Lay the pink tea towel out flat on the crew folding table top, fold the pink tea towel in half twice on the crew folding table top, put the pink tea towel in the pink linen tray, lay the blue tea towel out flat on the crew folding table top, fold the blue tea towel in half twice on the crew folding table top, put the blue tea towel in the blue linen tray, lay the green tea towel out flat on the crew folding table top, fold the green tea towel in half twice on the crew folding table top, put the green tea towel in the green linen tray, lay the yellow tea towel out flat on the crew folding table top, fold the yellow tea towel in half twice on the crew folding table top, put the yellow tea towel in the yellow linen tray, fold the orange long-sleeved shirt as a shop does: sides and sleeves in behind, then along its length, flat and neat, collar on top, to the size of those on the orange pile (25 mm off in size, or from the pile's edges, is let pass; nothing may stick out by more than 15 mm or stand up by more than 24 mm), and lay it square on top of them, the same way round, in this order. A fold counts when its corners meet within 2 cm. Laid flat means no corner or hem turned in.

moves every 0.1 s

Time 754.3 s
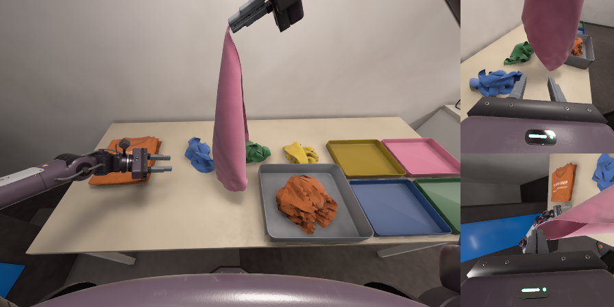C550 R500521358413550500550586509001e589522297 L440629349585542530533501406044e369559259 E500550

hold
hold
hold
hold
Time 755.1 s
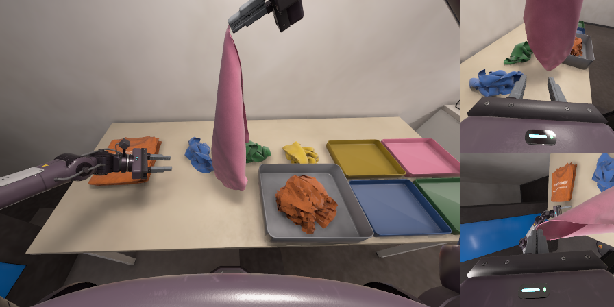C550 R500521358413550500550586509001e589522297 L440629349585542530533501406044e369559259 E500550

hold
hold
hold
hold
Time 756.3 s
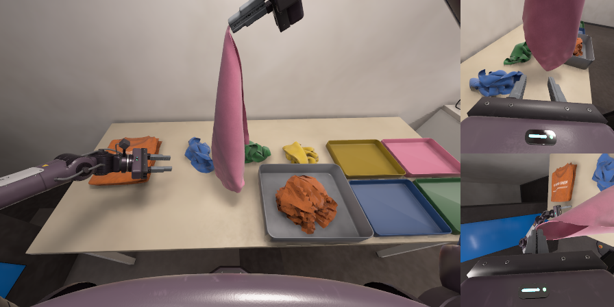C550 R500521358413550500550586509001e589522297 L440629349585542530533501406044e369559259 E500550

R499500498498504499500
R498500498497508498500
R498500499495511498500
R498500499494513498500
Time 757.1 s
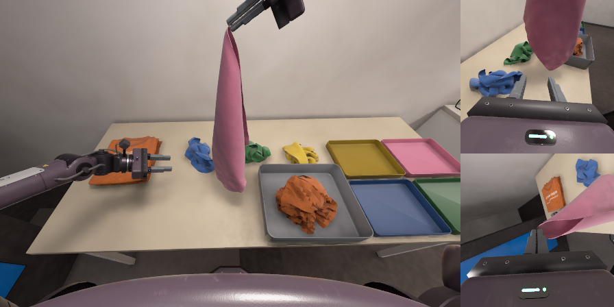C550 R499521359421557520553582478001e592523296 L440629349585542530533501406044e369559259 E500550

R498501499494514497500e506492492
R498501499494514497500e504494494
R498500499494514497500e503491494
R499501500494514497500e502488491
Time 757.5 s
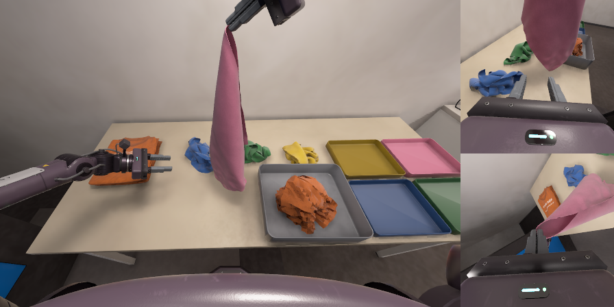C550 R500521359429563531550576459001e591518294 L440629349585542530533501406044e369559259 E500550

R498500500494514497500e502486490
R498500499494514497500e500485490
R499500498494514497500e500484490
R500501498493514497500e498484489
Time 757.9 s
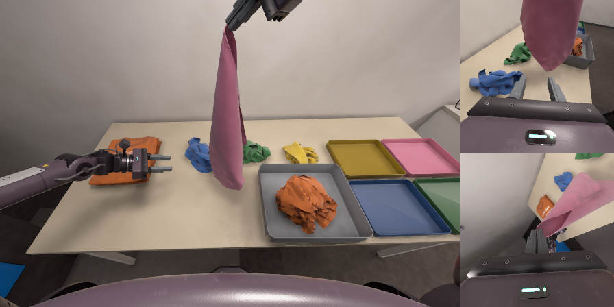C550 R500521359438568538543571444001e589511291 L440629349585542530533501406044e369559259 E500550

R499501499494514497500e497484489
R498501499495514498500e498486490
R498500499496514500500e500488490
R498500499497514502500e503492489
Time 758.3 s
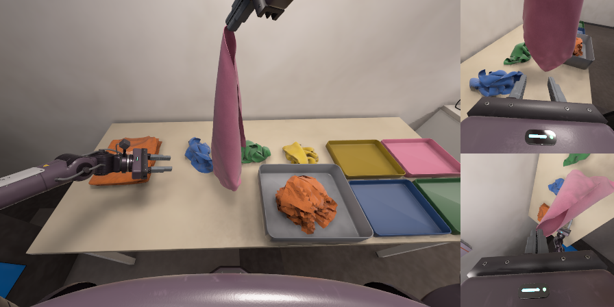C550 R500521359449573545529564429001e585503287 L440629349585542530533501406044e370559259 E500550

R499500499498515503500e505496492
R498499500498515503500 L499500499
R497500500499514504500
R498501500499515504500
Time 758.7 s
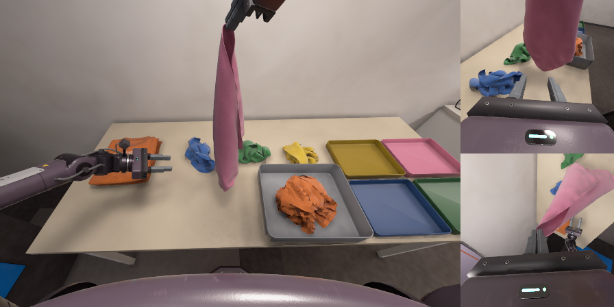C550 R500521360456572554509563423001e584501286 L440629349585542530533501406044e369559259 E500550

R499501500499515504500e504496493
R498500499499515504500e502492490
R498499498499515504500e501493492
R498500499499515503500e499493493
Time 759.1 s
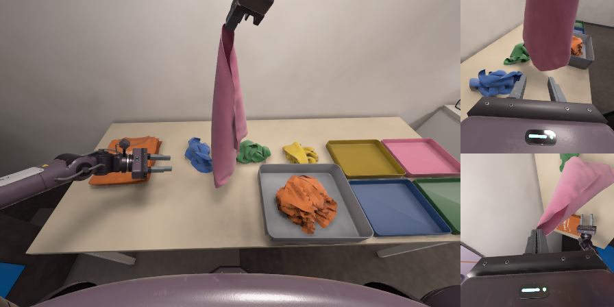C550 R500521360465570562487562422001e582498283 L440628349585542530533501406044e369559259 E500550

R498501500499515503500e498491491
R498500500499515504500e498492492
R499500499499515504500e497493492
R499500499499515504500e495491490
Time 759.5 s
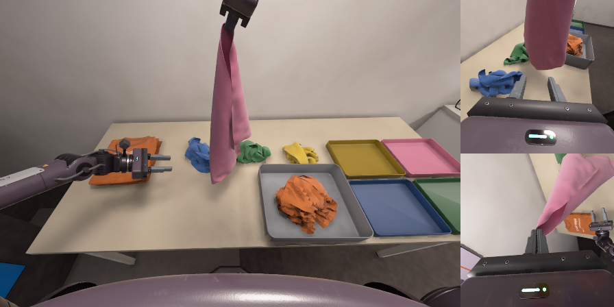C550 R500521361476570567466559427001e577493281 L440629349585542530533501406044e370559259 E500550

R498500499499515504500e494489489
R498500498499514504500e493490489
R499500498499514503500e493493492
R499500499499514503500e492493493
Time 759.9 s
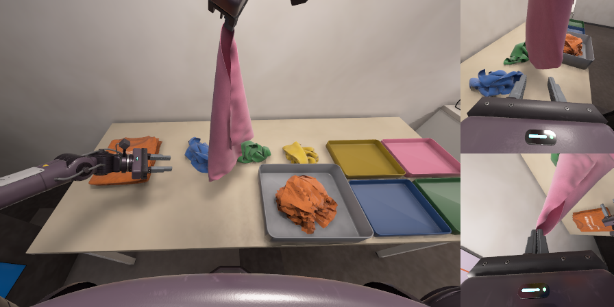C550 R500521361487570570448555435001e570488277 L440629349585542530533501406044e370559260 E500550

R499500499499513503500e493492491
R499500498500510502500e497495493
R499500498500506501500e503499497
Re507501499
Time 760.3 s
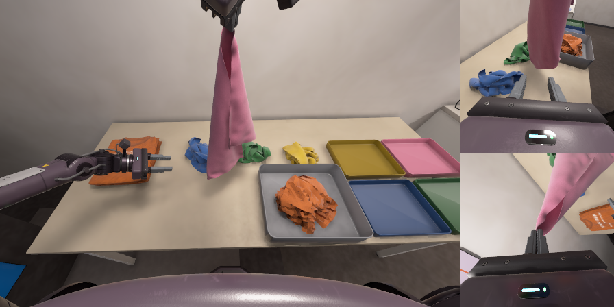C550 R500521360494570571438553442001e564485275 L441629349585542530533501406044e370559260 E500550

hold
hold
hold
hold
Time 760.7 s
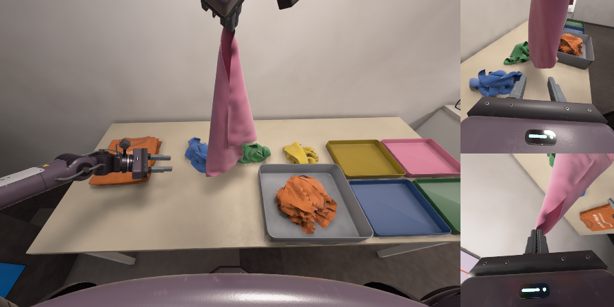C550 R500521360494570571438553442001e564485274 L441629349585542530533501406044e370559260 E500550

hold
R498500498
R498500498
hold
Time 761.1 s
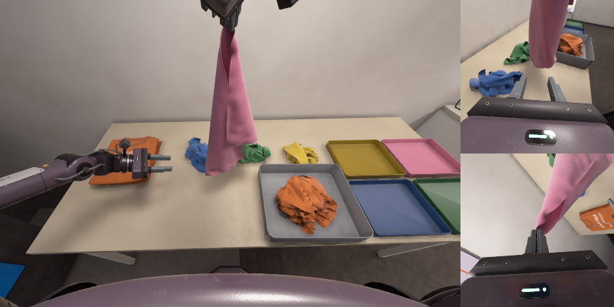C550 R500521360494570571438553442001e564485274 L440629349585542530533501406044e370559259 E500550

hold
hold
hold
hold
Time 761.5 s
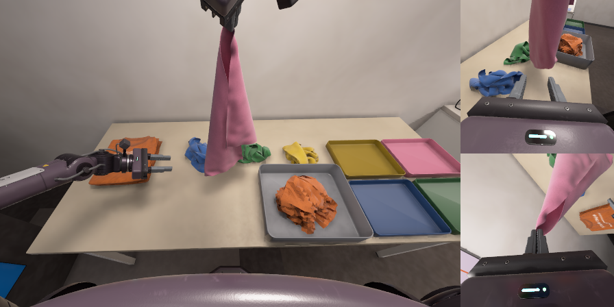C550 R500521360494570571438553442001e564485274 L440629349585542530533501406044e370559260 E500550

hold
hold
hold
hold
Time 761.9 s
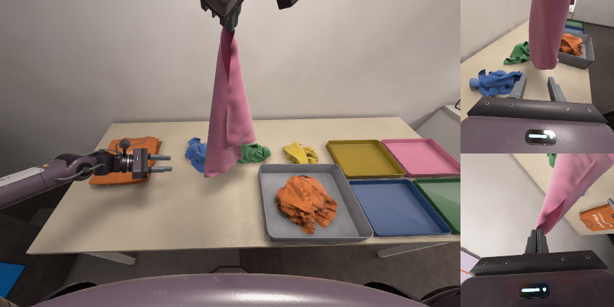C550 R500521360494570571438553442001e564485274 L440629349585542530533501406044e370559260 E500550

hold
hold
hold
hold
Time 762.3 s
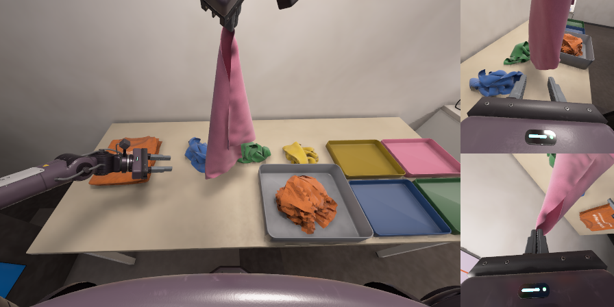C550 R500521360494570571438553442001e564485274 L440629349585542530533501406044e370559260 E500550

hold
hold
hold
hold
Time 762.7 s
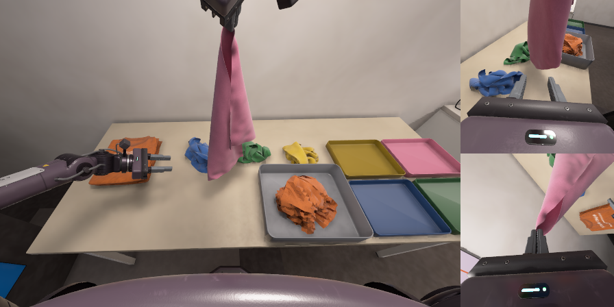C550 R500521360494570571438553442001e564485274 L440629349585542530533501406044e370559260 E500550

hold
hold
hold
hold
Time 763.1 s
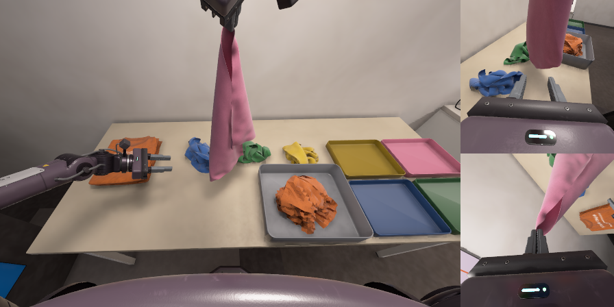C550 R500521360494570571438553442001e564485274 L440629349585542530533501406044e370559260 E500550

hold
hold
hold
R498500499500498500500
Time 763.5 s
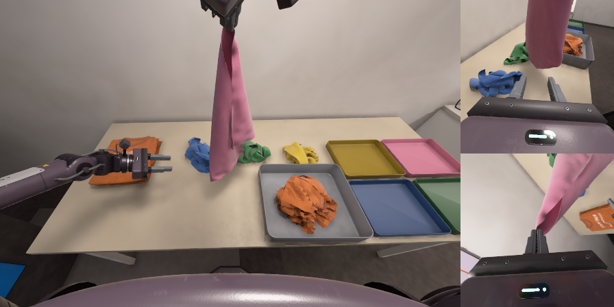C550 R500521360494570571439553442001e564485274 L440629349585542530533501406044e370559259 E500550

R498500499500496499500
R498500499500491497500
R497500499501487496500
R498500499501485495500
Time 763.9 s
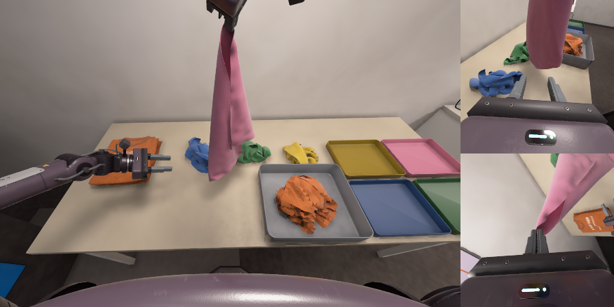C550 R500521360488571570448555435001e568486275 L441629349585542530533501406044e370559259 E500550

R498500499501484494500
R497499499501483494500
R497500499500483495500
R497500499500483495500e519505497
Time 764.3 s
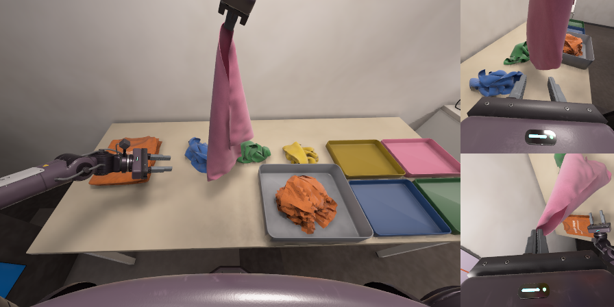C550 R500521361477572566471559425001e574488275 L440629349585542530533501406044e370559260 E500550

R498500499501483494500
R498500499501483494500
R499500499501483495500
R499500499501483495500
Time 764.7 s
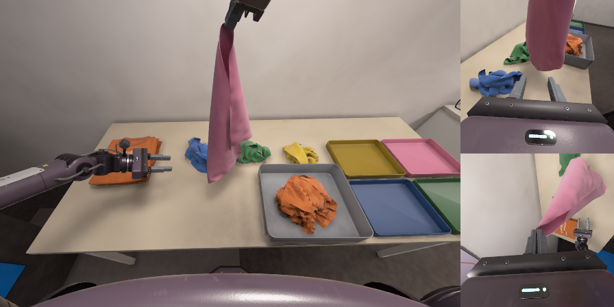C550 R499521361466573559496562421001e577489275 L440629349585542530533501406044e370559260 E500550

R499501499500484494500
R498501499500484494500
R497500498501483494500
R498500498501483495500
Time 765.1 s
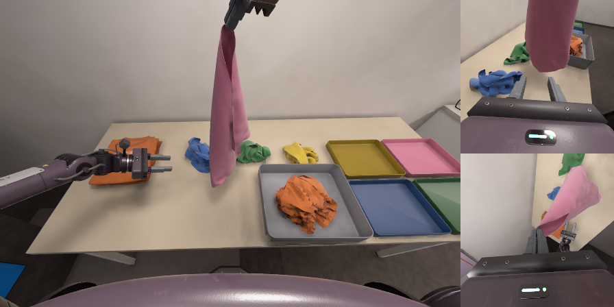C550 R499521361458577549525561425001e578490276 L440629349585542530533501406044e370559259 E500550

R499500498501483495500
R500500499501484494500
R499501498501484494500e499498497
R498500498501484495500
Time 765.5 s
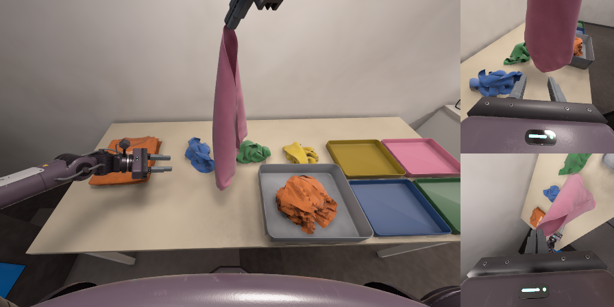C550 R499521360454580539548559435001e577490276 L440629349585542530533501406044e369559259 E500550

R498500498503484495500
R498501498505484495500
R498500499507485496500
R497500499508485497500
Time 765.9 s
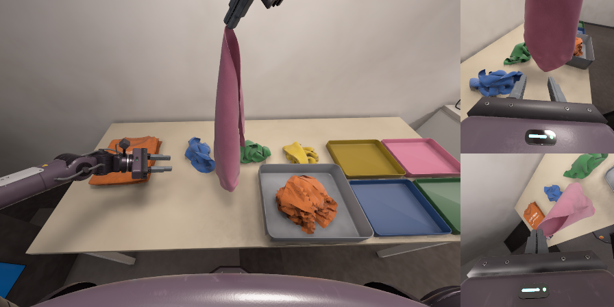C550 R499521360451580534565560454001e576489276 L440628349585542530533501406044e369559259 E500550

R498500499509485497500
R498500499509485497500
R497500499509485497500
R497501499509485497500
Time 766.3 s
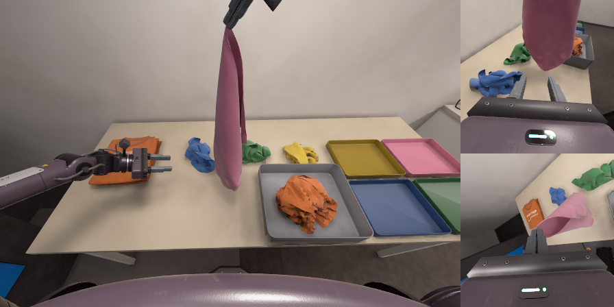C550 R499521361446578533576561478001e578490275 L440628349585542530533501406044e369559259 E500550

R497500499509485497500
R498500499508485497500
R498500498508485497500
R497500498509485497500
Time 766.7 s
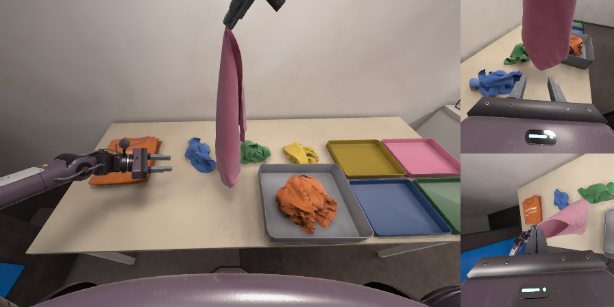C550 R498521361443577530580559501001e579490275 L440628349585542530533501406044e369559259 E500550

R497500498509485497500
R498500499509485497500
R498500499509485497500
R498500498509485497500
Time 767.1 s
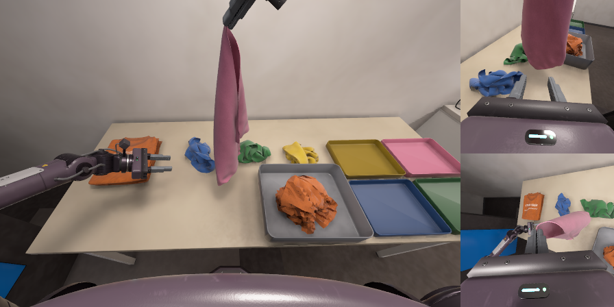C550 R498521360440575526579553531001e579490275 L440628349585542530533501406044e369559259 E500550

R498500498509485497500
R498500498509485497500
R497500498508485497500
R497501498508485497500
